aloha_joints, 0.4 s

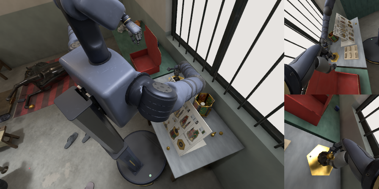R joints 57 5 -89 44 70 -30 -5, 625 35 870, -1 0 -100, 69 72 0, 19, tips 15 27 125, 24 61 126, 6 61 126, -10 40 66, -21 39 60. L joints 83 71 -81 97 125 -75 -68, 470 296 1187, 0 -7 -100, -1 100 -7, 7, tips 16 -31 125, 16 -62 126, 7 -44 74, -10 -40 66, -21 -39 60. Torso joints 874. Base. Camera -105 -387 1733, 37 48 -79, 67 -73 -14
[1.454, 1.237, -1.422, 1.691, 2.190, -1.310, -1.190, 0.07, 0.016, -0.031, 0.125, 0.016, -0.062, 0.126, 0.007, -0.044, 0.074, -0.010, -0.040, 0.066, -0.021, -0.039, 0.060, 1.003, 0.080, -1.545, 0.765, 1.230, -0.518, -0.086, 0.20, 0.015, 0.027, 0.125, 0.024, 0.061, 0.126, 0.006, 0.061, 0.126, -0.010, 0.040, 0.066, -0.021, 0.039, 0.060, 0.874, 0.000, 0.000, 0.000]

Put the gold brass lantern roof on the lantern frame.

[1.454, 1.238, -1.422, 1.693, 2.190, -1.309, -1.190, 0.07, 0.016, -0.030, 0.125, 0.017, -0.063, 0.126, 0.007, -0.044, 0.074, -0.010, -0.040, 0.066, -0.021, -0.039, 0.059, 1.011, 0.091, -1.550, 0.793, 1.203, -0.527, -0.040, 0.02, 0.016, 0.042, 0.120, 0.023, 0.051, 0.123, 0.006, 0.055, 0.122, -0.010, 0.040, 0.063, -0.021, 0.039, 0.056, 0.874, 0.000, 0.000, 0.000]
